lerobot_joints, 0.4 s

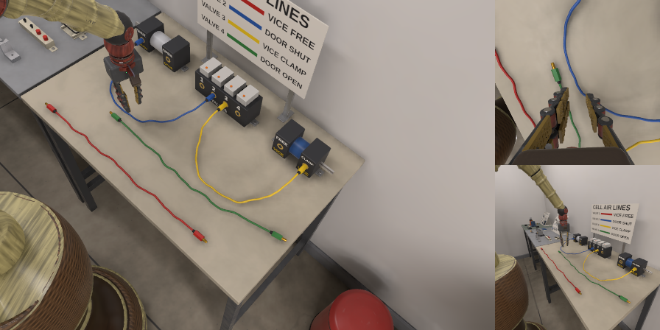R joints 10 16 29 95 0 40 -61, 575 -98 98, 0 0 -100, 78 -63 0, 30. Torso joints 248. Base. Camera -144 -573 1115, 52 6 -85, 28 -95 10
{"j1.pos": 10.3, "j2.pos": 15.9, "j3.pos": 28.6, "j4.pos": 94.8, "j5.pos": -0.2, "j6.pos": 40.4, "j7.pos": -60.9, "grip.pos": 23, "t1.pos": 248.5, "forward.pos": 0.0, "left.pos": 0.0, "turn_left.pos": 0.0}

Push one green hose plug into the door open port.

{"j1.pos": 5.8, "j2.pos": 14.4, "j3.pos": 30.5, "j4.pos": 97.9, "j5.pos": 0.0, "j6.pos": 37.0, "j7.pos": -70.1, "grip.pos": 23, "t1.pos": 248.4, "forward.pos": 0.1, "left.pos": 0.0, "turn_left.pos": 0.0}
